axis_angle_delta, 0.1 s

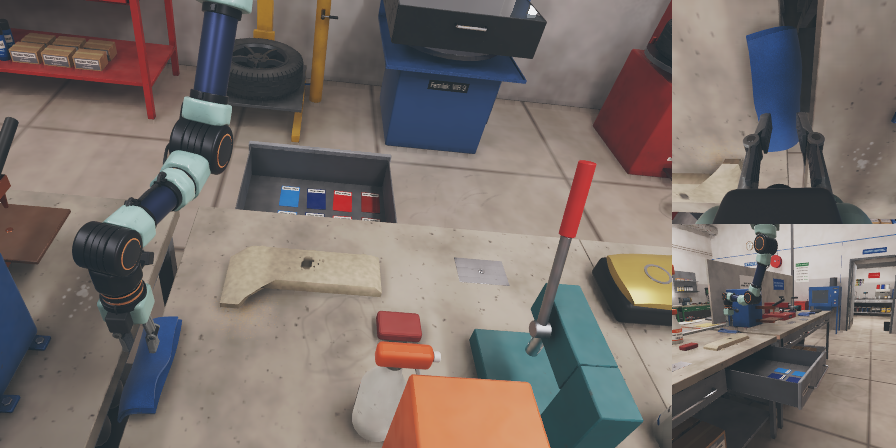R 355 -288 230, 1 4 -100, -45 -89 -4, 32. Base. Camera 930 -279 1001, -64 39 -66, 44 89 11

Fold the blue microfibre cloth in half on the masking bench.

position: -0.7 -1.4 -2.1; rotation: -0.94 0.34 0.08 3.1; gripper: 6.9
base: 0.0 0.0 0.0
